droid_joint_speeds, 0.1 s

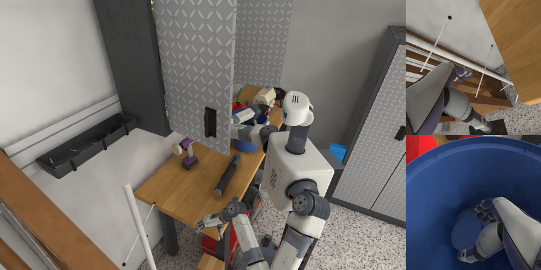R joints 71 41 104 108 -53 -79 10, 61 -738 164, 56 -19 -81, -77 -48 -42, 80, tips 15 -2 124, 21 94 125, 4 92 125, -13 90 121, -28 89 109. L joints 32 32 -64 131 6 -93 43, 427 77 92, 15 20 -97, -92 40 -6, 96, tips 15 12 123, 21 -106 124, 4 -106 125, -13 -107 122, -28 -104 102. Torso joints 859. Base. Camera 483 714 1117, -5 -82 -57, -100 8 -3

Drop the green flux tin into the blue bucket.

[0.14, -0.13, -0.35, 0.35, 0.09, -0.17, -0.07, 0.00, -0.002, -0.027, -0.009, 0.000, 0.042, -0.009, 0.000, 0.056, 0.000, 0.000, 0.044, 0.000, 0.004, 0.057, -0.030, 0.00, 0.00, 0.00, 0.00, 0.00, 0.00, 0.00, 0.00, 0.000, 0.000, 0.000, 0.000, 0.000, 0.000, 0.000, 0.000, 0.000, 0.000, 0.000, 0.000, 0.000, 0.000, 0.000, -0.001, 0.000, 0.000, 0.00]
